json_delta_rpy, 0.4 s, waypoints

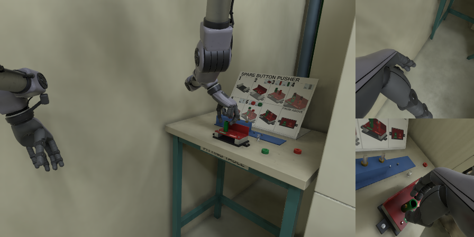R 412 -408 944, 0 1 -100, -55 -83 -1, 33, tips 15 23 124, 23 70 125, 5 70 125, -11 41 63, -27 38 58. L 129 230 934, -52 -32 -79, -84 1 54, 96, tips 15 12 123, 26 -105 124, 5 -106 125, -16 -106 122, -40 -102 103. Base. Camera -488 -38 1253, 94 -15 -30, -16 -99 1

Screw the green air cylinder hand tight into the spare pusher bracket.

{"right": {"position": {"x": 0.3, "y": 0.9, "z": -0.4}, "rotation": {"roll": -0.5, "pitch": -0.1, "yaw": 54.1}, "thumb": {"thumb_x": 0.1, "thumb_y": -0.8, "thumb_z": 0.0}, "index": {"index_x": 0.4, "index_y": 0.4, "index_z": 0.0}, "middle": {"middle_x": 0.0, "middle_y": 0.1, "middle_z": 0.0}, "ring": {"ring_x": 0.1, "ring_y": -0.5, "ring_z": 2.8}, "little": {"little_x": -0.2, "little_y": -0.3, "little_z": 1.2}}, "left": {"position": {"x": 0.5, "y": -0.6, "z": 0.2}}, "base": {"forward": -0.9, "left": 0.0, "turn_left": 0.0}}
